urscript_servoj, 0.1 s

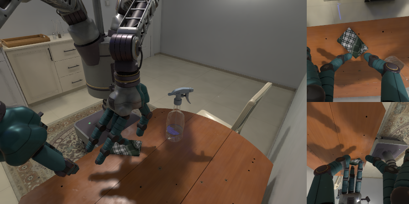R joints 28 59 -32 47 29 84 122, 684 -638 923, -2 42 -91, -99 -10 -2, 55, tips 0 -43 232, 37 164 207, 0 41 235, -37 161 210. L joints -28 86 28 47 -50 69 -34, 709 -382 866, 3 0 -100, 7 100 0, 43, tips 0 38 232, 37 -164 206, 0 -34 235, -37 -164 207. Torso joints 119. Camera 1115 -720 1354, -56 64 -53, 74 67 2
servoj([0.4956, 1.0231, -0.5509, 0.8170, 0.5060, 1.4700, 2.1380]) # right
rq_move(185) # right
set_thumb([0.000, -0.043, 0.232]) # right
set_index([0.037, 0.164, 0.207]) # right
set_middle([0.000, 0.041, 0.235]) # right
set_ring([-0.037, 0.161, 0.210]) # right
servoj([-0.4818, 1.5062, 0.4881, 0.8152, -0.8784, 1.2015, -0.6008]) # left
rq_move(200) # left
set_thumb([0.000, 0.038, 0.232]) # left
set_index([0.037, -0.164, 0.206]) # left
set_middle([0.000, -0.034, 0.235]) # left
set_ring([-0.037, -0.164, 0.207]) # left
set_torso([0.119])

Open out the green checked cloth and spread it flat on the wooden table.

set_ring([-0.037, 0.165, 0.205]) # right
servoj([-0.4760, 1.4982, 0.4875, 0.8403, -0.8894, 1.1860, -0.6304]) # left
rq_move(210) # left
set_thumb([0.000, 0.032, 0.232]) # left
set_index([0.037, -0.165, 0.206]) # left
set_middle([0.000, -0.028, 0.235]) # left
